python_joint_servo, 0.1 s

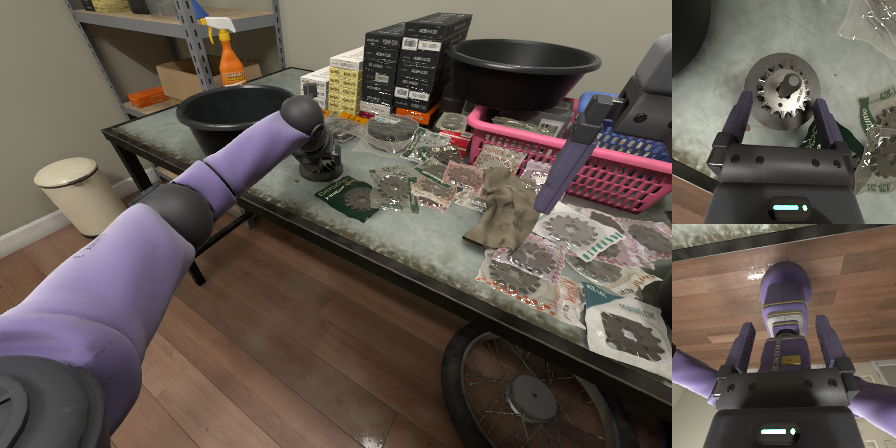R joints 134 19 -82 81 -63 111 -111, 376 -33 213, 0 0 -100, 0 -100 0, 68. L joints 79 47 -47 67 39 -71 -142, 574 362 37, 60 30 -75, 44 -90 0, 68. Torso joints 155. Camera 163 47 329, 61 40 -68, 55 -83 0
right.servo_j([2.331, 0.331, -1.431, 1.420, -1.098, 1.929, -1.929])
right.gripper.move(0.068)
left.servo_j([1.376, 0.816, -0.816, 1.173, 0.681, -1.245, -2.485])
left.gripper.move(0.068)
torso.move(0.155)

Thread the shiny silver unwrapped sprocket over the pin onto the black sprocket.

right.servo_j([2.331, 0.332, -1.431, 1.421, -1.097, 1.929, -1.928])
left.servo_j([1.391, 0.851, -0.804, 1.266, 0.696, -1.322, -2.461])
